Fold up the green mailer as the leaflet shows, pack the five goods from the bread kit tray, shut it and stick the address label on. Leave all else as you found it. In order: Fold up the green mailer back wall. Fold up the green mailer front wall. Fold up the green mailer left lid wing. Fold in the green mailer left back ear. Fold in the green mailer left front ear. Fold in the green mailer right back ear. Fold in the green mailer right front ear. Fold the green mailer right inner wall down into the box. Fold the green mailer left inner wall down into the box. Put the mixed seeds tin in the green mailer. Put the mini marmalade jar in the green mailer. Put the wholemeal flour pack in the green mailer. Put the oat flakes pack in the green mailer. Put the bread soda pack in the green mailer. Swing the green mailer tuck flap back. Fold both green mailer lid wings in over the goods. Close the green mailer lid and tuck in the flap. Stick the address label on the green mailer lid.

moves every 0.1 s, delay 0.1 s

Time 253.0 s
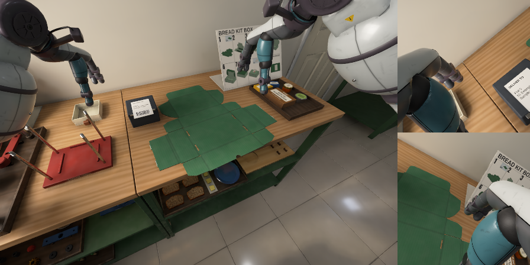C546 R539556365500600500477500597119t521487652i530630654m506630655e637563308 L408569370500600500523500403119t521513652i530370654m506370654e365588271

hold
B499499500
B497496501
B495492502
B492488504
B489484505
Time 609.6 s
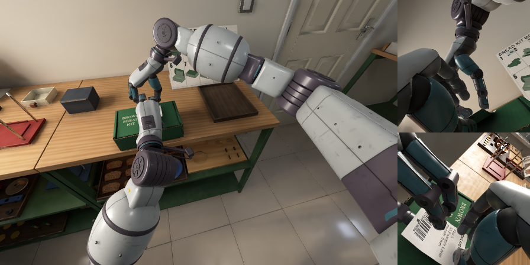C546 R449591378499600500405499470025t521535653i530580655m506580654e572559344 L456588360473555579518584448035t522471653i530416655m506415654e420650228

R501507498
R501506498
R501503499
R500502500 Lt499499500
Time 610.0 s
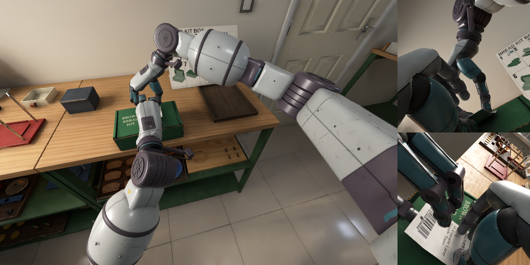C546 R449594377499600500405499470025t521535653i530580655m506580654e573561343 L456588360473555579518584448035t522471653i530416655m506415654e420650228

R500501500e501497500
hold
hold
hold
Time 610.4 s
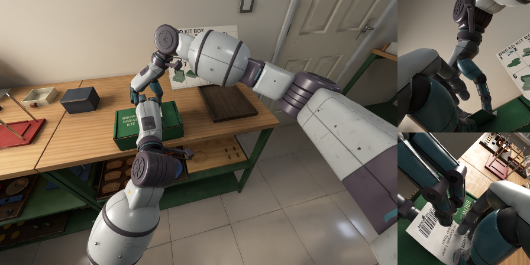C546 R449594377499600500405499470025t521535653i530580655m506580654e573560343 L456588360473555579518584448034t521470653i530416655m506415654e420650228

hold
Lt500501500
hold
R500503500
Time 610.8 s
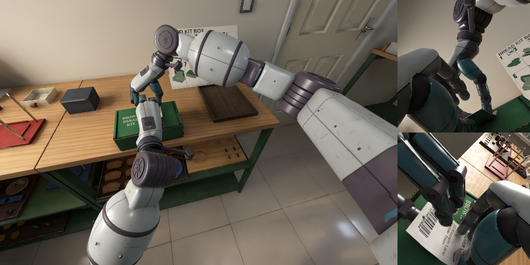C546 R449595377499600500405499470025t521535653i530580655m506580654e573560343 L456588360473555579518584448034t521470653i530416655m506415654e420650228

R500505500
R500507500
R500507500
hold
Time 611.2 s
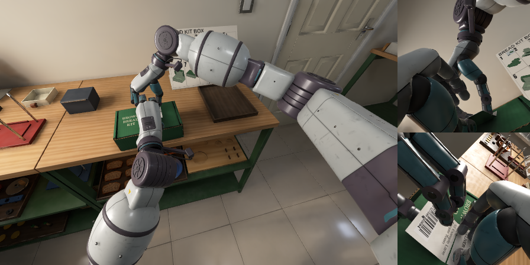C546 R449595377500600500405500470024t521535653i530580655m506580654e573560344 L456588360473555579518584448035t521471653i530416655m506415654e420650228

Rt501500500
Lt500500501
hold
Rt501501501
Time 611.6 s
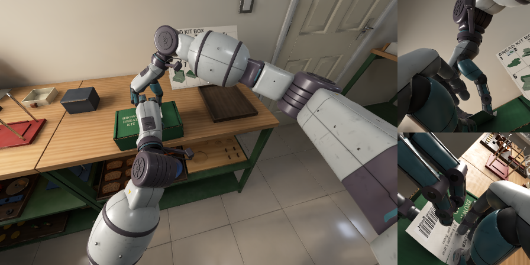C546 R449595377500600500405500470025t521535653i530580655m506580654e573560344 L456588360473555579518584448035t521471654i530416655m506415654e420650228

Ri500501500
Lt500499499
hold
R499506500499500501500t501500500
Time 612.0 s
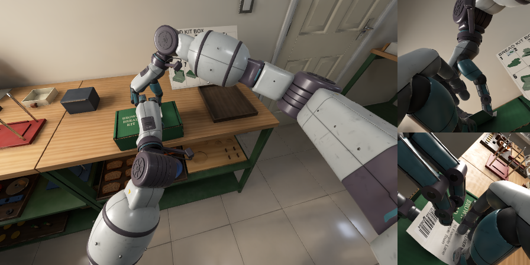C546 R449595377500600500405500470024t521536654i530581655m506580654e573560344 L456588360473555579518584448034t522470653i530416655m506415654e420650229

Lt499500500
hold
Lt499501500
hold
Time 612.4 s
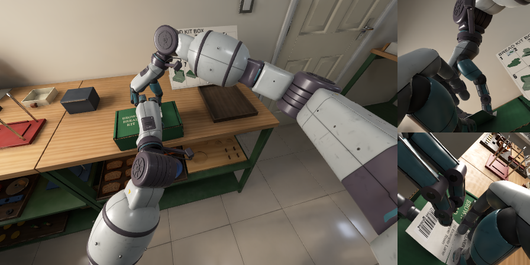C546 R449595377500600500405500470025t521535653i530581655m506580654e573560344 L456588360473555579518584448034t521470653i530416655m506415654e420650228

hold
hold
hold
L500501499
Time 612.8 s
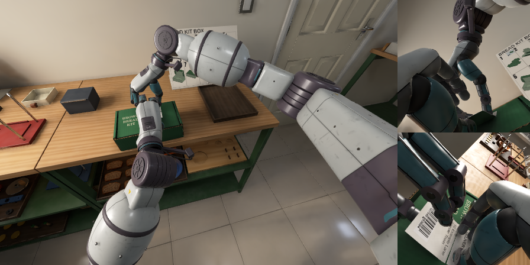C546 R449595377500600500405500470025t521535653i530581655m506580654e573560344 L456588360473555579518584448035t521471653i530416655m506415654e420650228

L500501498
R500506500 L501501497
L500500501
hold
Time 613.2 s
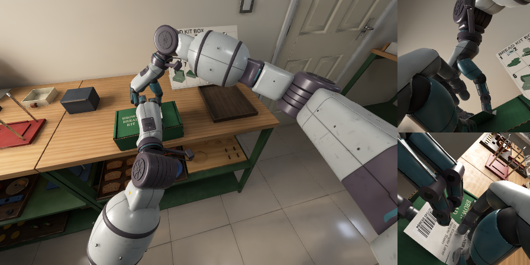C546 R449595377500600500405500470025t522535653i530581655m506580654e573560343 L456589359473555579518584448035t521471653i530416655m506415654e420651228

hold
Lt501500500
Rt501501499
hold
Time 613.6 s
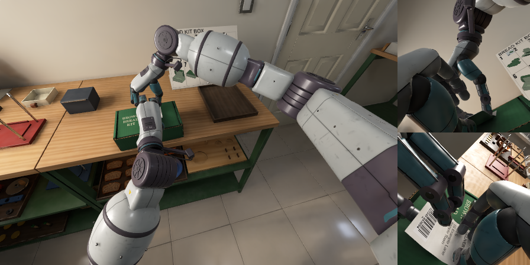C546 R449595377500600500405500470025t521535653i530581655m506580654e573560344 L456588360473555579518584448035t521471653i530416655m506415654e420651228

hold
R500506500t501501500
R500507500i500499500 Lt501499500
R500509500
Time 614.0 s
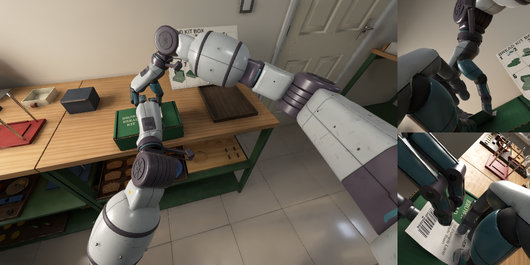C546 R449595377499600500405499470025t521535653i530581655m506580654e573561344 L456588360473555579518584448035t521471653i530416655m506415654e420651228

R500510500
R500511500
R500512500t501502501
hold
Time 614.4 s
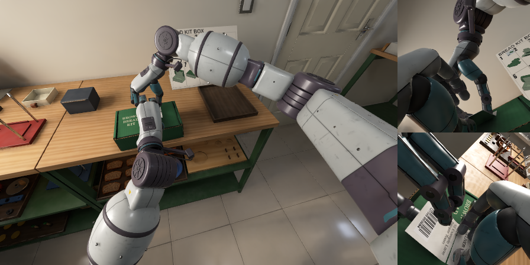C546 R449595378499600500405499470025t521535653i530581655m506580654e573561344 L456588360473555579518584448034t521470653i530416655m506415654e420651228

Lt501500500
hold
hold
hold
hold
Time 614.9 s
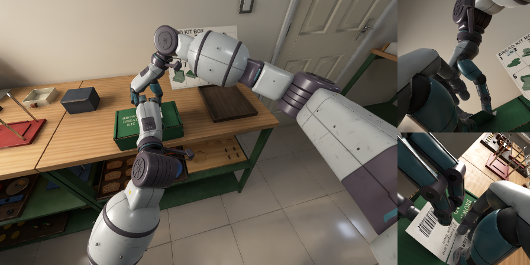C546 R449595378500600500405500470024t521536653i530580654m506580654e572560344 L456588360473555579518584448034t521470653i530416655m506415654e420651228

Rt502500500
hold
Ri500501500
Lt501501500
hold
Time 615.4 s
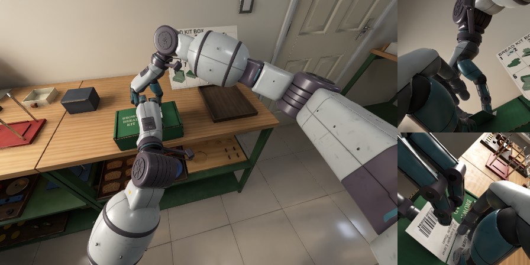C546 R449595378500600500405500470024t521536653i530580654m506580654e572560344 L456588360473555579518584448034t521470653i530416655m506415654e420651228

hold
L500501500
Rm500501501 L500501499
L501501498t501499500
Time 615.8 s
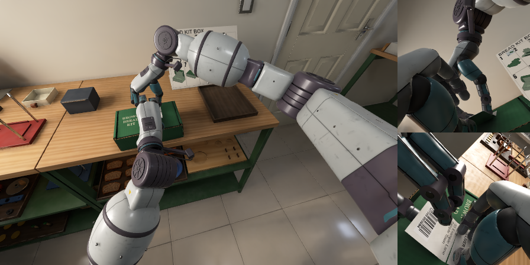C546 R449595378500600500405500470024t521536653i530580654m506580654e573560344 L456588360473555579518584448035t521471653i530416655m506415654e420651228

L501500498
L501500497t500499500
Rt502500501i500501501 L500500498t499499500
L499500499t499498500
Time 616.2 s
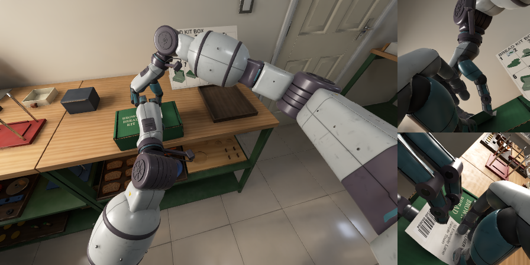C546 R449595378500600500405500470024t521536653i530581654m506580654e573561344 L456588358473555579518584449035t522470653i530416655m506415654e420651227

L499500499
hold
Rm499502500 L500501499
Ri500501499 L500501499
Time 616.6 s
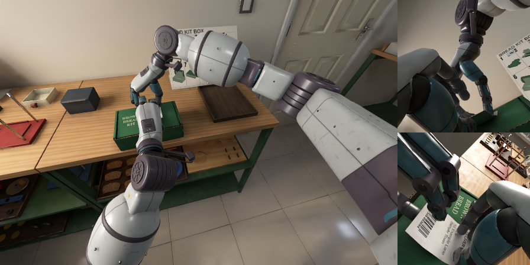C546 R449595378500600500405500470024t521536654i530580655m506580655e573561344 L456588358473555579518584449033t521469653i530416655m506415654e420651227

Rt502499500 L500501499
Rm501500500 L500501499
L500501499
Ri500499500 L501501499
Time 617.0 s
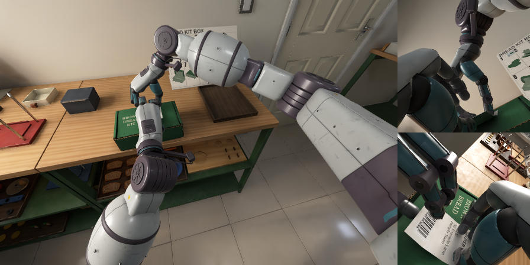C546 R449595378500600500405500470025t521535653i530581654m506581654e573560344 L457588356473555579518584448033t521469653i530416655m506415654e421651226

R500512500
L500501499
Rm499500501 L500501499
L501502498
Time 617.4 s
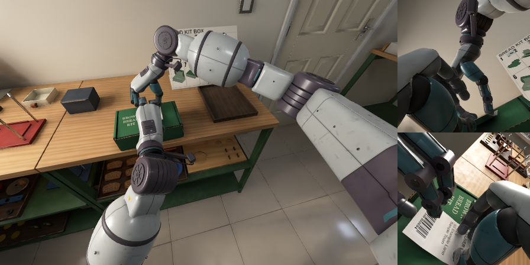C546 R449595378500600500405500470025t522535653i530580654m506581654e572560344 L457588355473555579518584448033t521469653i530416655m506415654e421651225

L501501498
L501501498
L501500498
L501501498
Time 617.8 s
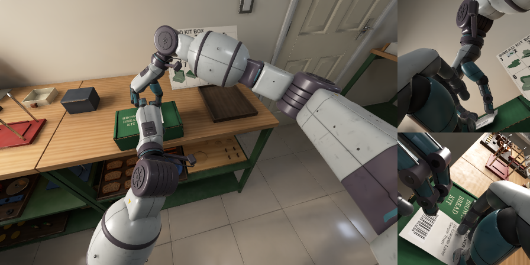C546 R449595378500600500405500470025t521535653i530580654m505580655e573561344 L457588354473555579518584448033t521469653i530416655m506415654e421652225

hold
L499501501
hold
hold
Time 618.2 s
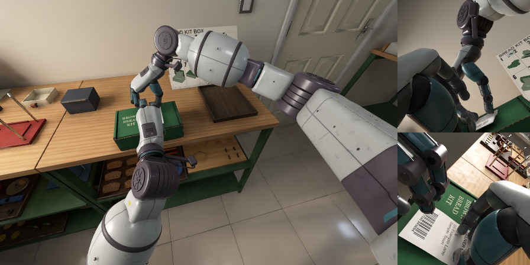C546 R449595378500600500405500470025t521535653i530580654m505580655e573561344 L458588353473555579518584448033t521469653i530416655m506415654e422652224

Rt502501500
Rt502501501m501500500
hold
L499502503
hold
Rt502500500
Rm499500500
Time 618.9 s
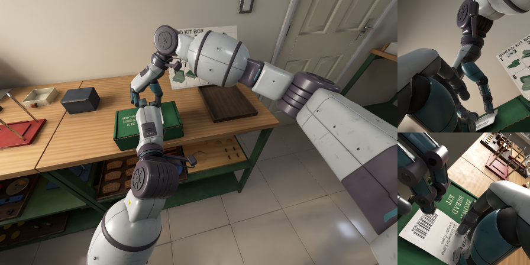C546 R449595378500600500405500470024t521536654i530580654m506580655e572560344 L458588354473555579518584448033t521469653i530416655m506415654e422652224

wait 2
Rt502500500
R500511501m500501500 L497500501t500501500i500499500m500499500
R500509501 L493499499e489497500
R500506500 L489497497499501500500t500502500i500498500m500498500
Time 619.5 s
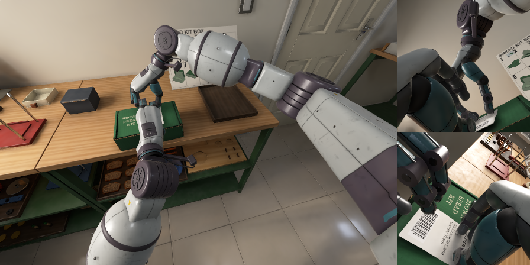C546 R449595378500600500405500470024t522536653i530580654m506580654e572560344 L457588354473555579518584448033t521469653i530415655m506415654e420651224

R500502498 L484495496499503500500t500502500i500498500m500498500
R500499495 L480492496499503500500
R502498492 L476492494499503500500t500503500i500497500m500497500
R503498491t500499500 L475492493498503500500t500501500i500499500m500499500
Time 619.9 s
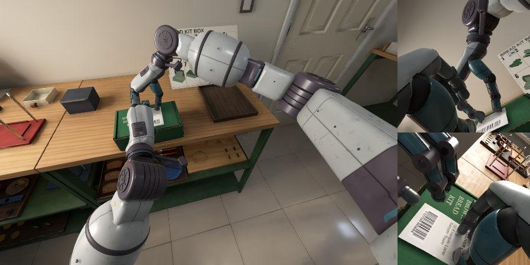C546 R449595376500600500405500470024t523536653i530580654m506581654e574561343 L451585352475556579517583447037t521471653i530413655m506413654e411649222

R504499490t499500500 L472492492498503500500t500504500i500496500m500496500
R502499490t498500500 L470491494499503500500t500501500i500499500m500499500e463486491
R503500489 L467492494499502499500t500504500i500496500m500496500
R503500489 L465494495499502499500t500501500i500499500m500499500e460482486
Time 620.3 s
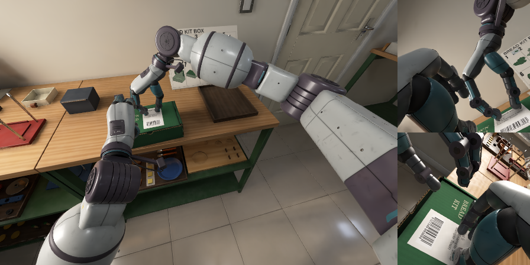C546 R450594373499600500405499470025t522535653i530580654m506581654e576561343 L441582349478557579514582445043t521474653i530410655m506410654e400645220

R504500491 L463495496499502500500t500504500i500496500m500496500
R502500493 L462495498499502500500t500501500i500499500m500499500
R501500496 L462494498499502500500t500504500i500496500m500496500
L462493498t500501500i500499500m500499500e464475480
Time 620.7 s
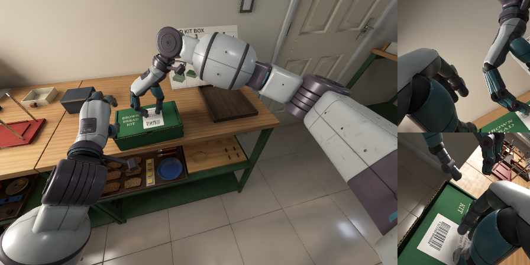C546 R452594369499600500405499470025t521536653i530580654m506581654e578562342 L427580348481558579513581443049t521476653i530407655m506407654e385637213

L461492497499501500500t500505500i500496500m500496500
L461492496499502500500t501501500i499500500m500499500
R500501499 L462493496499502500500t501504500i500496500m500497500
L462494497499502500500t500501500i500499500m500499500
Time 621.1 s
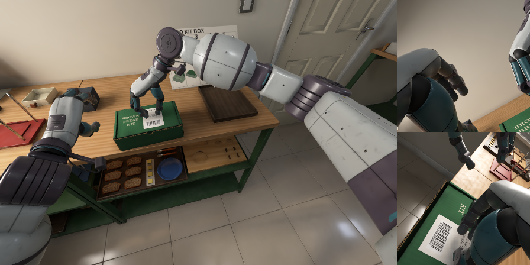C546 R452594369499600500405499470025t521536653i530580654m506581654e579562342 L409577346483560579511580441055t521479653i530404655m506404654e367624202

L462494498t500505500i500496500m500496500e472470476
L462494498499501500500t500501500i500499500m500499500
L463494497499502499500t500504500i500496500m500496500
L465494496t500501500i500499500m500499500
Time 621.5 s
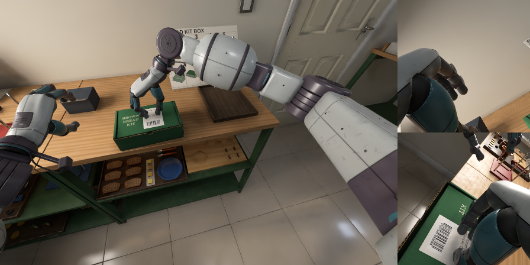C546 R452594368499600500405499470025t521536653i530580654m506581654e579562342 L394574345485561578510579440061t521482653i530402655m506401655e356611193

L471496496499501500500t500504500i500496500m500496500
L479498497t500507500i500494500m500494500
L488499498t500510500i500490500m500491500
L494500499500500500500t500512500i500489500m500489500
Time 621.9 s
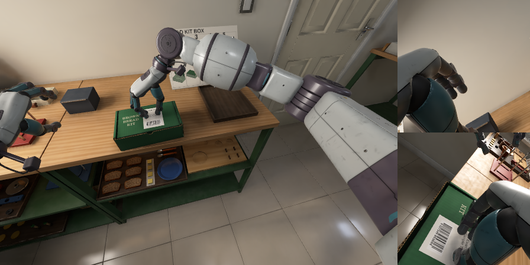C546 R452594368499600500405499470025t521536653i530580654m506581654e579562342 L385573344487562578510579439068t521486653i530398655m506397654e352605188

Lt500512500i500489500m500489500
Lt500512500i500489500m500489500
Lt500511500i500489500m500489500
Lt500511499i500489499m500489500
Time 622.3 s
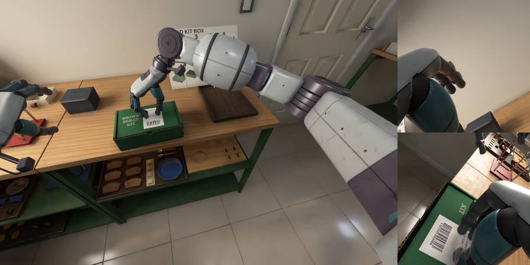C546 R452594368499600499405499470025t521536653i530580654m506581654e579562342 L383573344487562578510579439096t521501653i530384655m506384655e352604186

Lt501509499i500494500m500489500
Li500495499m500493500
hold
L501499499t500501500
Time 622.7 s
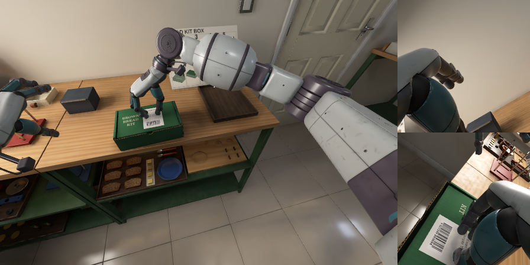C546 R452594368499600499405499470025t521536653i530580654m506581654e579562342 L383573344487562578510579439119t522513652i530372654m505370655e352604186

hold
hold
hold
hold
R500501500
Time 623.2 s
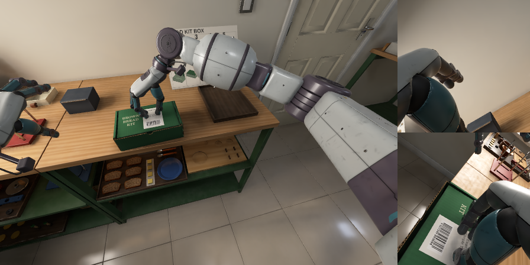C546 R452594368499600499405499470025t521536653i530580654m506581654e579562342 L383572344487562578510579439119t521514652i530371654m505370655e352604186

R500504500
R500507500
R500508500
R500509500
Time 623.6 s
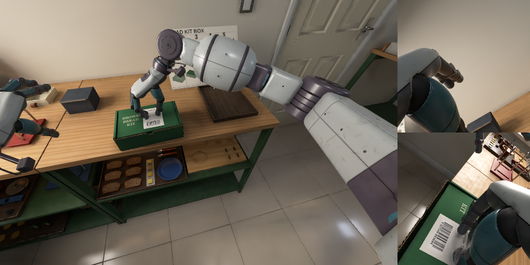C546 R452595369499600500405499470024t521536653i530580654m506581654e579563342 L383572344487562578510579439119t521514652i530371654m505370655e352604186

hold
hold
hold
Rt501499500
hold
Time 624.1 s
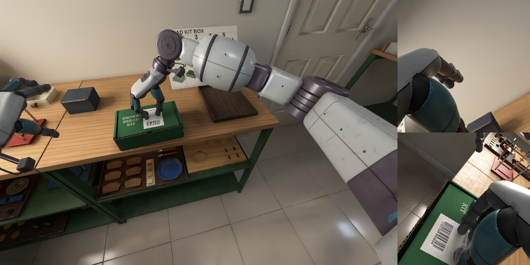C546 R452595369500600500405500470024t521536653i530580654m506581654e578562342 L383572344487562578510579439119t521514652i530371654m505370655e352604187

Rt501499501
Rt501499501m500500501
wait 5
Rm501500500
hold
Rt501498501
Rm500501500
hold
R500508500
R500506500499500500500
R500502500
R501498500500500499500t502498500
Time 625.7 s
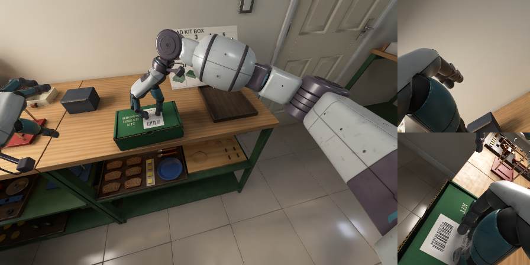C546 R452595368500600500405500470024t521536654i530580654m506581654e578562342 L383572344487562578510579439119t521514652i530371654m505370655e352604186

R502494498m499500500
R502491494t501499500
R503492490t499501500
R503496487
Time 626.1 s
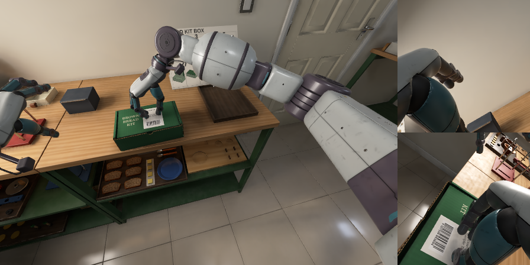C546 R452593367501600500405501470026t523534654i530580654m506581654e579561342 L383572344487562578510579439119t521514652i530371654m505370655e352604186

R504499486
R504501487
R503503489
R502505491
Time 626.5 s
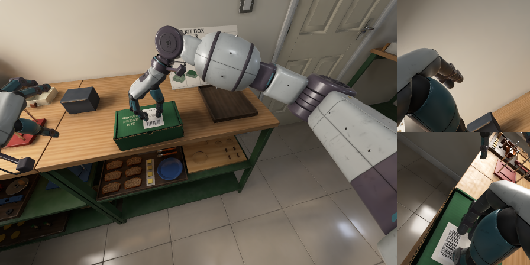C546 R454592362501600500405501470025t522535654i530580654m505581654e582562341 L383572344487562578510579439119t521514652i530371654m505370655e352604186

R501506494
R500504498
hold
hold
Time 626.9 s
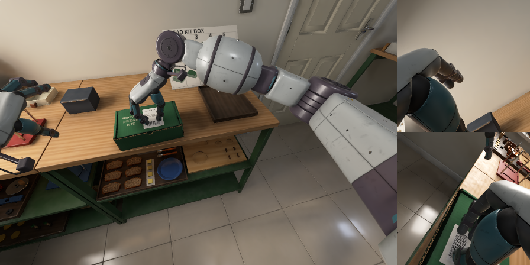C546 R454594360501600500405501470025t522535654i530580654m505581654e583563341 L383572344487562578510579439119t521514652i530371654m505370655e352604186

hold
R500502500
R500505500
R500507500
R501507500
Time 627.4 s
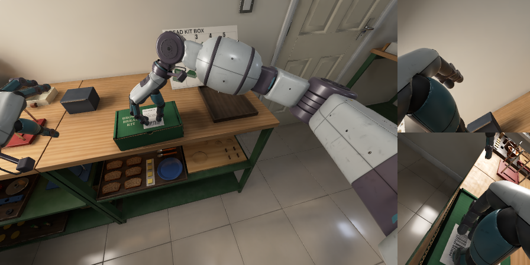C546 R454595360501600500405501470025t522535654i530580654m505581654e583564341 L383572344487562578510579439119t521514652i530371654m505370655e352604186

R501508500
Rm501500500
hold
R500508501
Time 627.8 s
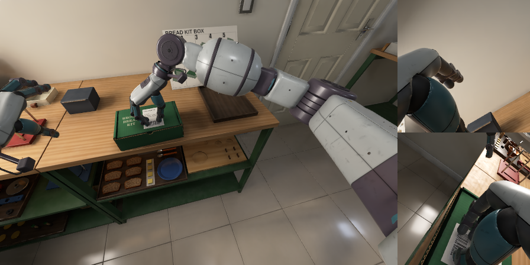C546 R454595360501600500405501470024t521536653i530580654m506581654e582564341 L383572344487562578510579439119t521514652i530371654m505370655e352604187

Rm500500501
Rt500499500
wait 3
Rm500501501
hold
hold
Rm500502502
Rt500501500
hold
hold
R500507501
R500506501t499500500i500501501m499503502
